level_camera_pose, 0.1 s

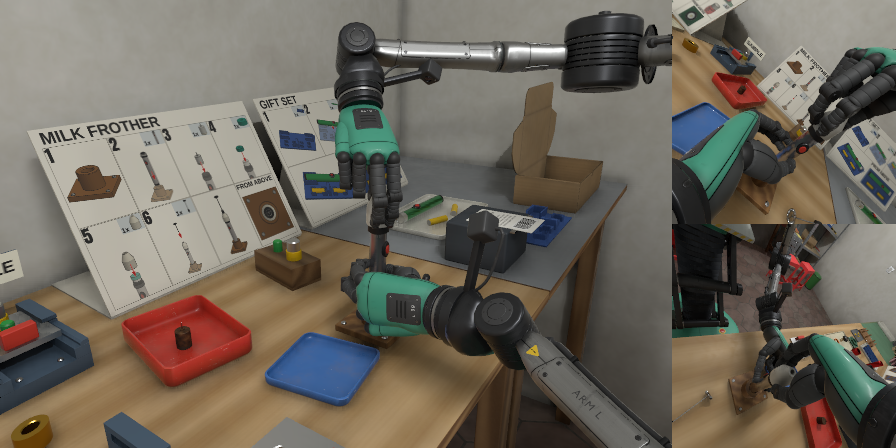R 51 214 633, 0 100 0, 11 0 -99, 24, tips 15 27 124, 24 65 126, 6 66 126, -10 42 56, -22 42 51. L 47 294 626, -6 17 98, 100 0 6, 17, tips 14 -29 124, 24 -60 126, 6 -61 125, -10 -43 56, -22 -41 51. Base. Camera 383, -1 34 94, 100 2 0
R513553408500600500511500401024t500500500i500500500m500500500r500500500l500500500 L512573407494517598600500506017t500500500i500500500m500500500r500500500l500500500 B500500500

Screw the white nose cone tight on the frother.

R513553408500600500504500400009t502519495i498489497m499490496 L512573407494517598600500506001t501481494i498512496m500506498r500501500l501501501
